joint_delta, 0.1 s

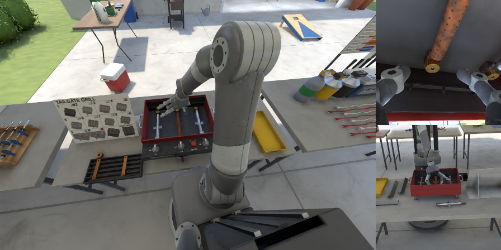R joints 14 20 18 121 -1 21 -103, 606 59 120, 36 15 -92, -13 99 11, 73, tips 0 -57 176, 30 121 160, 0 40 178, -30 123 159. Torso joints 655. Base. Head -15 55. Camera 10 138 774, 55 -15 -82, -26 -97 0

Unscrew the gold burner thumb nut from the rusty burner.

R477503472520516433559488t500510500i500504497m500495500r500503498 B500500500 E499500
